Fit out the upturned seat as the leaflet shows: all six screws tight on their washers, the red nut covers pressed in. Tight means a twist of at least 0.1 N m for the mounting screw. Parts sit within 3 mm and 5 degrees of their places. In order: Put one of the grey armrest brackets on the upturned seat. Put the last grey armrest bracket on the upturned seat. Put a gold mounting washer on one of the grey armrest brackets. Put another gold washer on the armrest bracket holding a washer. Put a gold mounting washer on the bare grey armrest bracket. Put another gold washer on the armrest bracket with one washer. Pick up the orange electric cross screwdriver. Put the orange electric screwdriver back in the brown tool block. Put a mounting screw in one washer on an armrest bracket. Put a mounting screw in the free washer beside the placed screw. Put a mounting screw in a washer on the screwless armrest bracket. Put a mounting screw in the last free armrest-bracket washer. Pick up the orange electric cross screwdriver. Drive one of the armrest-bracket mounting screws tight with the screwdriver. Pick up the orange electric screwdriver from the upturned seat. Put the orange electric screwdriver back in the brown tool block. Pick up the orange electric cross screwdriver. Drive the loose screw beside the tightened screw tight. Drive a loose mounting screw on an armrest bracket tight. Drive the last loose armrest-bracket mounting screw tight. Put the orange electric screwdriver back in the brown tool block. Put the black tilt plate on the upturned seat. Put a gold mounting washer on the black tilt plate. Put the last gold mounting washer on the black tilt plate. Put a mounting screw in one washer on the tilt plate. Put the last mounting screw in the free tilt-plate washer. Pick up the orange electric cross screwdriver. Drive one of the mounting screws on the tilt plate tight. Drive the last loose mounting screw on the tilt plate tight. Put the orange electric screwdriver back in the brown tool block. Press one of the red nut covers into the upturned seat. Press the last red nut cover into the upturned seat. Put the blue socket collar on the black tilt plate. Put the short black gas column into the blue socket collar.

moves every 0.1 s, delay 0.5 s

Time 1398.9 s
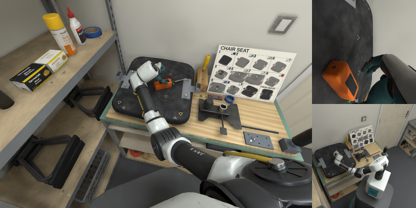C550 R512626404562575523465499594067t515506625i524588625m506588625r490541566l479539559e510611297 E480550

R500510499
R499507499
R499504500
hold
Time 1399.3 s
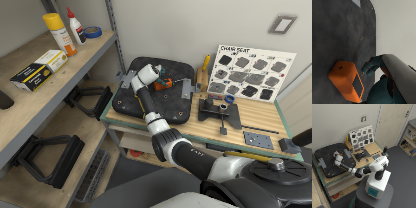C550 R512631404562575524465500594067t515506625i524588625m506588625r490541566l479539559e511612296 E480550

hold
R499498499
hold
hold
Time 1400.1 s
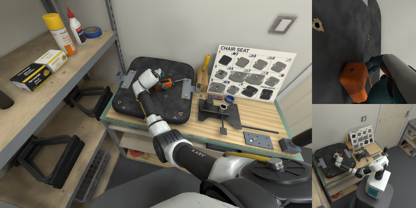C550 R512637404562575524465500594067t515506625i524588625m506588625r490541566l479539559e512613296 E480550

Rt500504500i500495500m500495500
Rt500504500i500495500m500495500
Rt500504500i500495500m500495500
Rt500504500i500495500m500495500
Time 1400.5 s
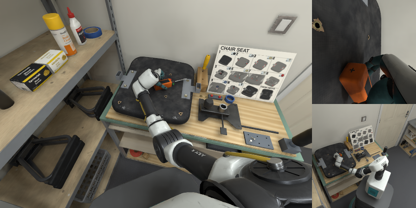C550 R512637404562575524465500594065t515506625i524586625m506587625r490541566l479539559e512613296 E480550

Rt500504500i500495500m500495500
Rt500504500i500495500m500495500
Rt500504500i500495500m500495500
Rt500505500i500495500m500495500
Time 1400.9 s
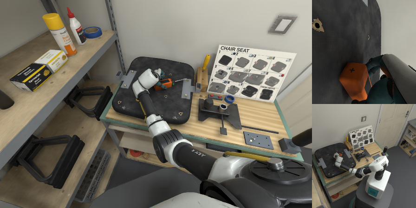C550 R512637404562575524465500594052t515511625i524578625m506580625r490541566l479539559e512613296 E480550

Rt499500500i500501500m500495500
Rt500508499i499496499m500497499
Rt501521495i499490497m500491496r500500497l500501498
Rt503533490i498484496m499486494l501500497
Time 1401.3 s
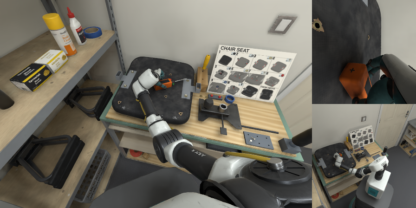C550 R512637404562575524465500594042t515516625i524572625m506574625r490541566l479539559e512613296 E480550

Rt503534489i498483495m499484494r500500497l501500497
Rt503534489i498482495m499483494r500500497l501501498
Rr500500497l500500498
R499496499l500500498
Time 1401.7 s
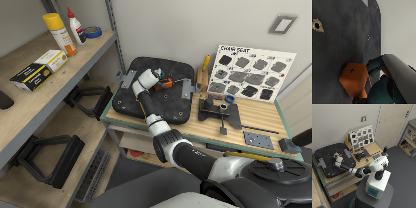C550 R512637404562575524465500594039t515517625i524572625m506571626r490541566l479539559e512613296 E480550

R500491499r500500497l500500498
R499485499
R499481499r500501497l500501498
R499480498
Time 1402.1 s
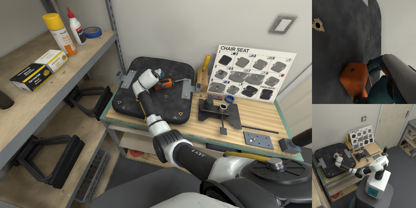C550 R512637404562575524465500594036t515520624i523571625m506570625r490541562l479539556e512613296 E480550

R500480498500500499500
R500480498r499501499l500501499
R499482499
R499483499
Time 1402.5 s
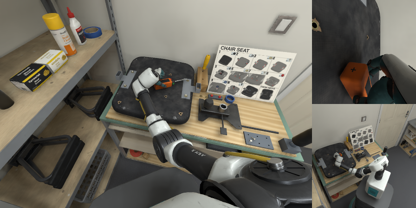C550 R512635404562575524465500594036t516520624i524571625m506570625r490540559l479540554e512612296 E480550

R499488498r500501499l500501499
R499494498
hold
hold
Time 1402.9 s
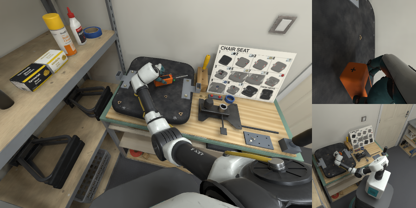C550 R512628404562575524465500594036t516520624i524571625m506570625r490541557l479541552e511611297 E480550

hold
hold
hold
hold
